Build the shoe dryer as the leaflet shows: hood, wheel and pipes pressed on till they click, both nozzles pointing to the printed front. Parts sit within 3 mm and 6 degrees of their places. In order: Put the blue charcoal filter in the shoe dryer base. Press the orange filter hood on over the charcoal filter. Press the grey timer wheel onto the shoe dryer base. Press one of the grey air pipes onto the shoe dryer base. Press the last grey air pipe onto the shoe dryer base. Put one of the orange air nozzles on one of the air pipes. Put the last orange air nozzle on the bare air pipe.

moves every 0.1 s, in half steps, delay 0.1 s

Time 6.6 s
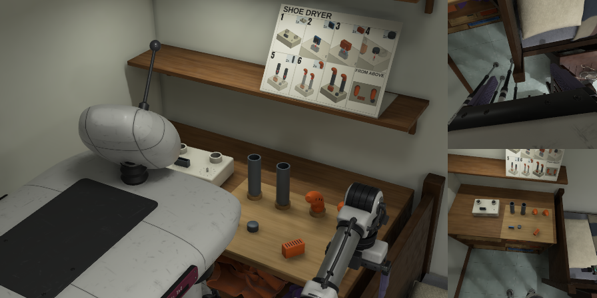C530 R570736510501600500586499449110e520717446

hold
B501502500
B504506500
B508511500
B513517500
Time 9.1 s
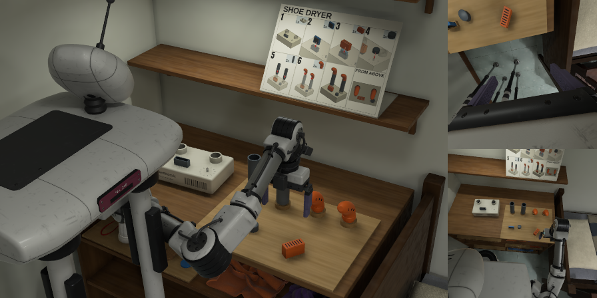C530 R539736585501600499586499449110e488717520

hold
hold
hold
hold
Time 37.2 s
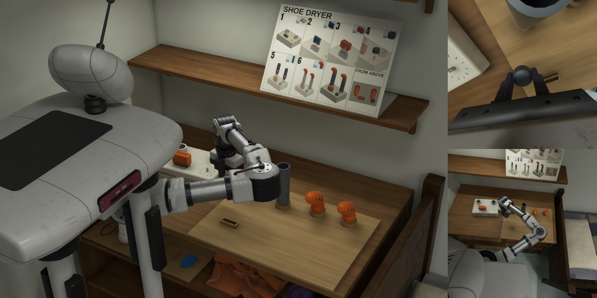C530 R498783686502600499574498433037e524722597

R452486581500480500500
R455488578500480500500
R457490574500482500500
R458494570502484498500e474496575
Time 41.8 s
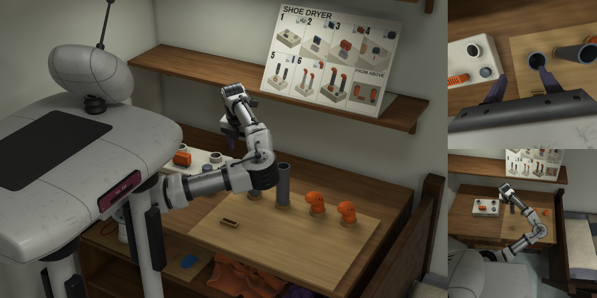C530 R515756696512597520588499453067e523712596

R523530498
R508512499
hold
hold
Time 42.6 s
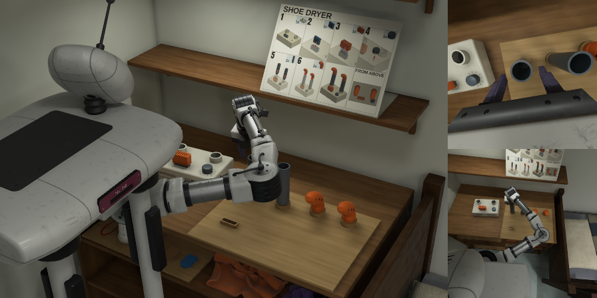C530 R521765696513596523588499453067e524719592

R508550513e502522511
R506540511e501514506
R503524505e500510502
R500508502
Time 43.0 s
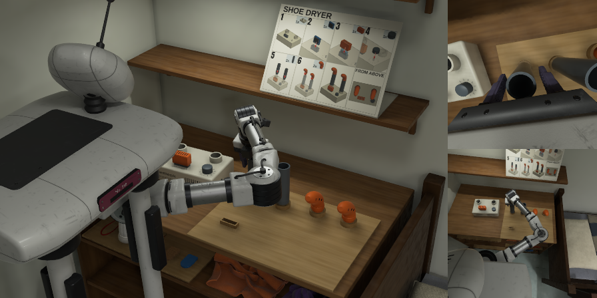C530 R523776698513596523588499453067e525723594

hold
R500498500500500500460
R500500500500500500460
R500502500500500500460
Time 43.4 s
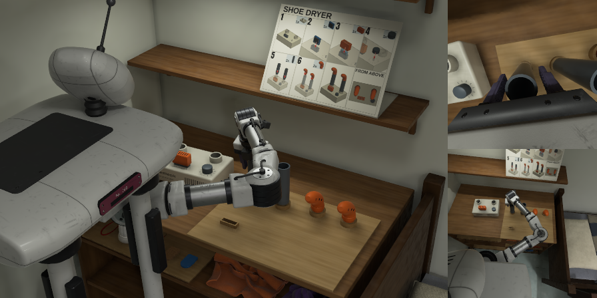C530 R523777698513596523588499453067e525724594

hold
R500500500500500500460
R500500500500500500460
R500496500500500500490
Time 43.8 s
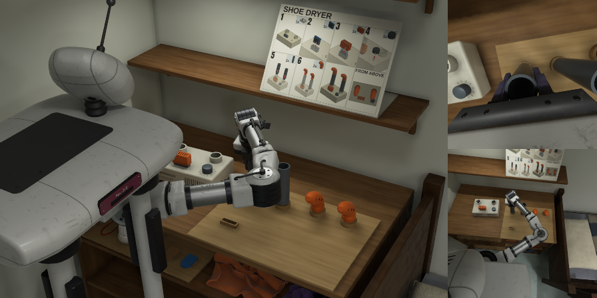C530 R523777698513596523588499453044e525724594

R500480500500500500490
R500462500500500500490
R500452500
R500454500
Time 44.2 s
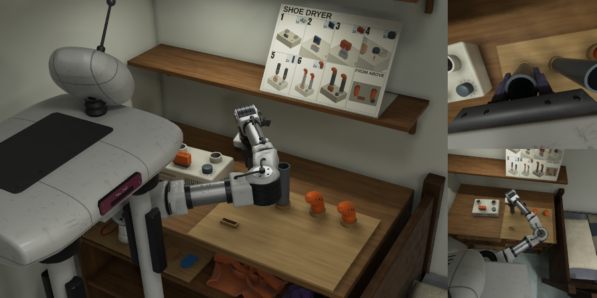C530 R523773698513596523588499453044e524722594

R500472500
R500490500
hold
hold
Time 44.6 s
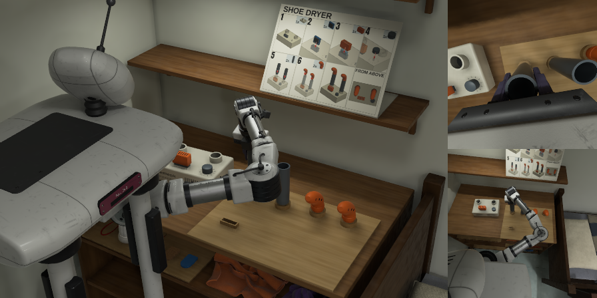C530 R523767698513596523588499453044e524720595

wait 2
R481488515
R458474534
R439464551
R429462559e486470571
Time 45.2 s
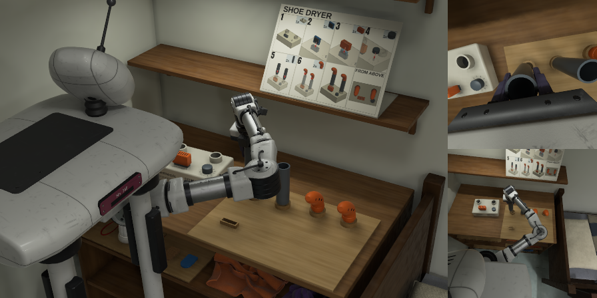C530 R519764702513596523588499453044e524718599

R425460563e482468574
R423460564e477470575
R421464564e473476581
R420468566e466474582
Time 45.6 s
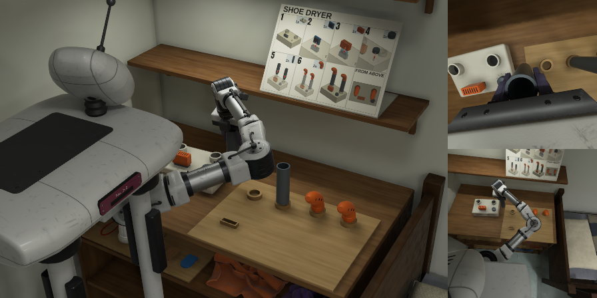C530 R503756715513596523588499452044e520712614

R420472566e462476581
R420476566e458482580
R420480568e452484583
R420488568e448490581
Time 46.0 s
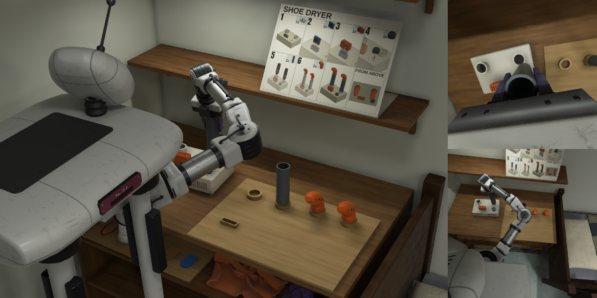C530 R486750729513597523588499452044e512707632

R418496568e444496580
R420504568e441500575
R425510565e442506570
R432516558e443508564
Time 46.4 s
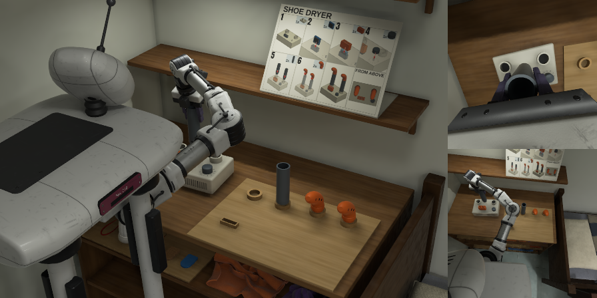C530 R469749743513597523588499452044e500706649

R446524544e456510547
R462528532
R479518517
R493506505
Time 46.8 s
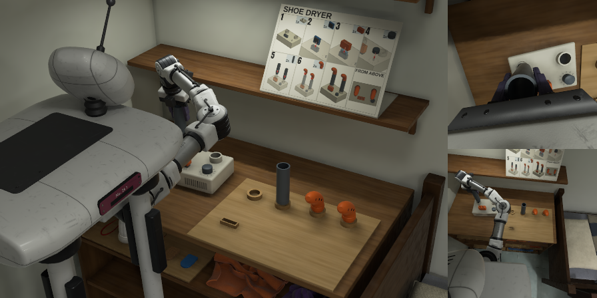C530 R457753753513596523588499452044e491709659

R500500498500500498500
hold
R500500500
R500508500
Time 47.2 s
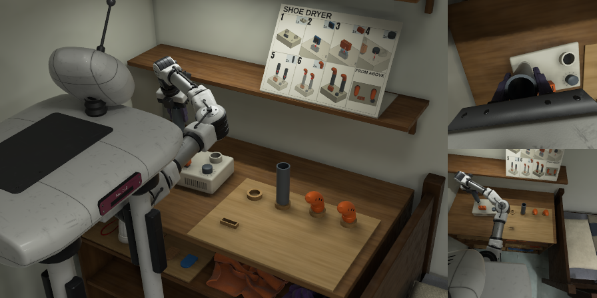C530 R456754753514596523588499453044e490709660

R500516500
R502526500
R502532500
R500530500
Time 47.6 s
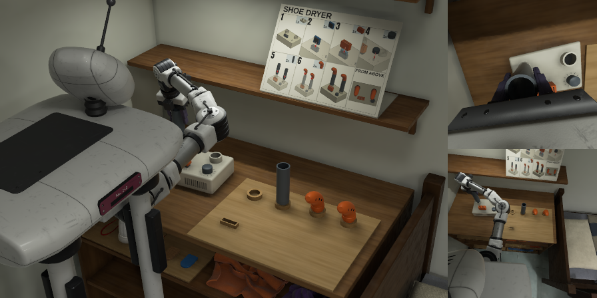C530 R456757754514596523588499453044e491711660

R500522500
hold
hold
R500502500
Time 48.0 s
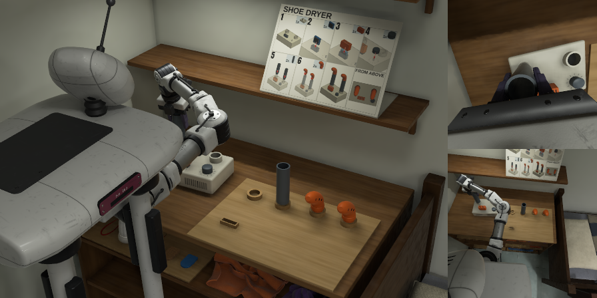C530 R456761754513596523588499452044e491713660

R500498500
R500496500
hold
hold
R500498500500500500517
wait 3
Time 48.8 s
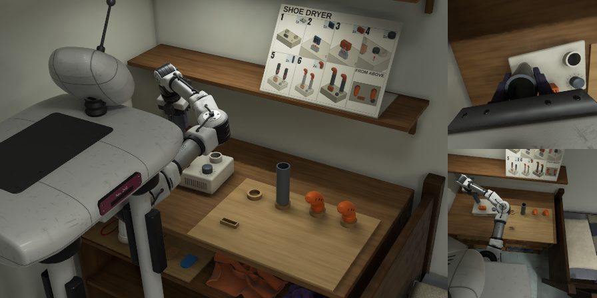C530 R456761754513596523588499452044e491713660

hold
hold
R500502500
hold
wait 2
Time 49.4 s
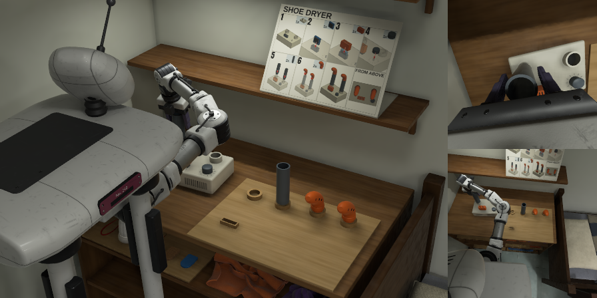C530 R456761754513596523588499452061e491713660

R497472493e499478496
R492440485e497462491
R492412476e498454486
R497404467e504454478
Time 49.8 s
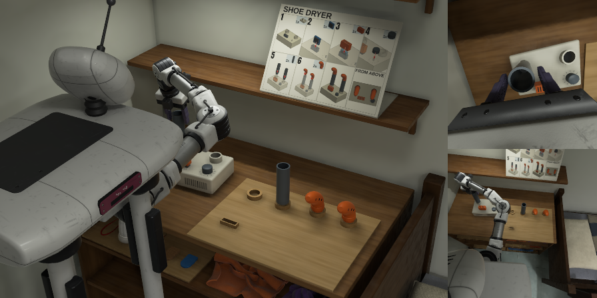C530 R455753752513596523588499452061e491709659

R518410454e518454466
R540426442500500500506e534462451
R564452433e551480437
R578478432e558492429
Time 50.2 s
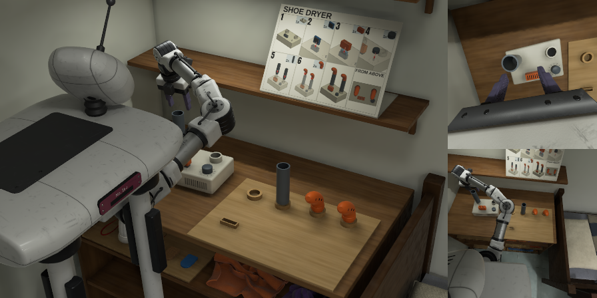C530 R461735741514596524588499452061e495700652

R586498431498500500500e559502423
R588508431e558510420
R588514433e554516420
R588518435e547516421
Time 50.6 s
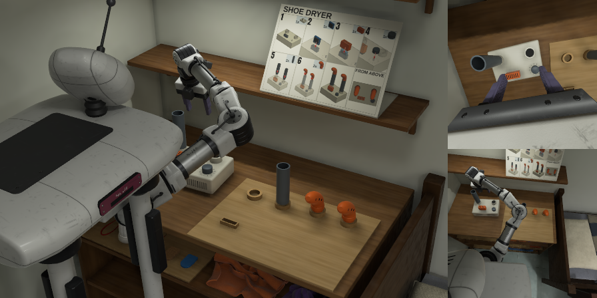C530 R479735727514596524588499453067e507700635

R588520435e544522416
R588522435e538522419
R586524435e534526416
R586526435e527526419
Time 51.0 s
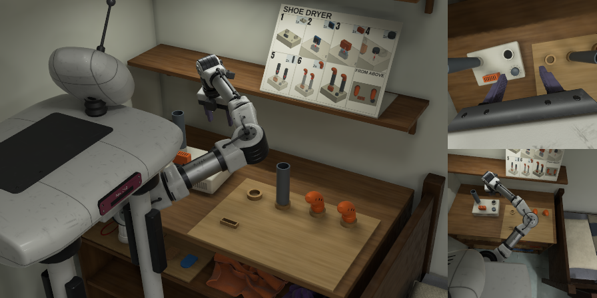C530 R497739713514596523588499453067e517704618

R586526435e523528421
R586528435e519528422
R583530437e514528425
R583534437e510530429
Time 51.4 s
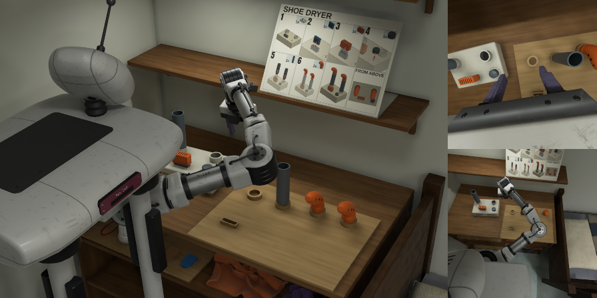C530 R516745699514596523588499453067e522710601

R583534439e507534434
R581536440e503530434
R576538444e501528445
R571542451e500530453
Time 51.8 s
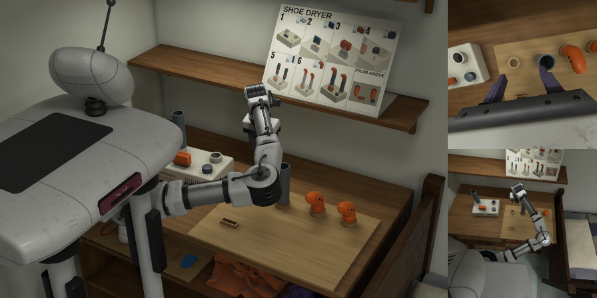C530 R533752686514596523588499453067e524717586

R556544465e499526467
R542542479
R520526491500500500500
R507510497
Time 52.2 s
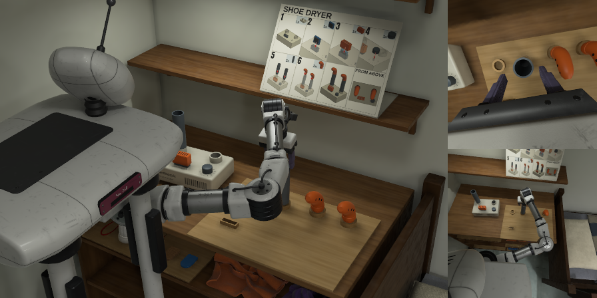C530 R544761680513596523588499453067e523723578

hold
hold
R503518507
R506538511
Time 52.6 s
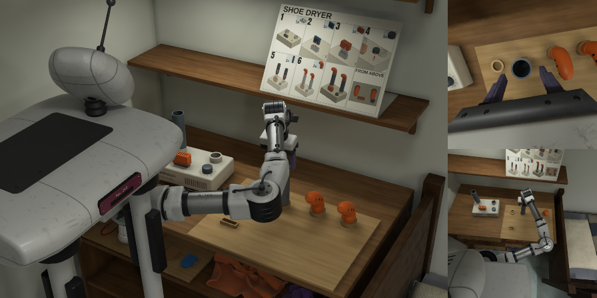C530 R544762680514596523588499453067e523723578

R508554513
R508556513
R506550513e505518509
R504540511
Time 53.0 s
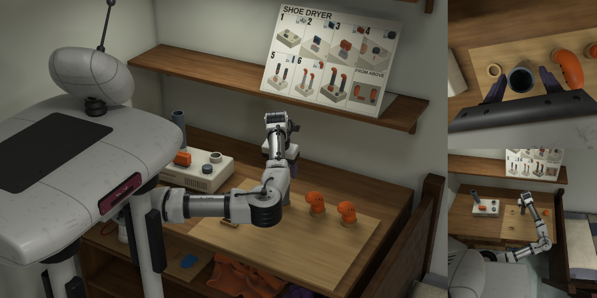C530 R546773683513596523588499453067e524729580

R503522507500502500500
hold
hold
R500500498500500500460
R500500500500500500460
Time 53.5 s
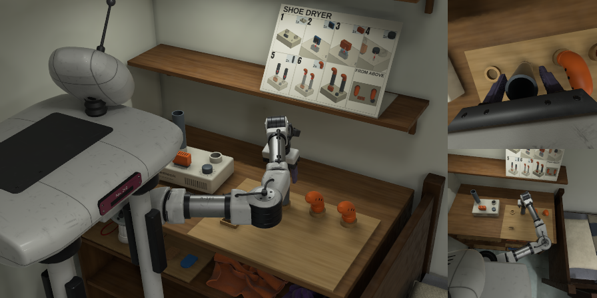C530 R546777684513596523588499452067e524731581

R500500500500500500460
R500500500500500500460
R500500500500500500460
R500500500500500500490
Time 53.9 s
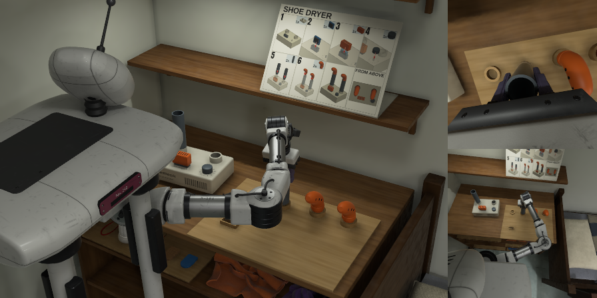C530 R546777684513596523588499452045e524731581

R500496500500500500490
R500480500500500500490
R500462500
R500452500
R500456500
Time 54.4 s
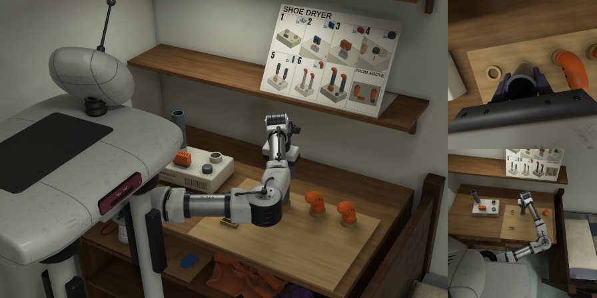C530 R546773684513596523588499452044e524729581

R500472500
hold
hold
hold
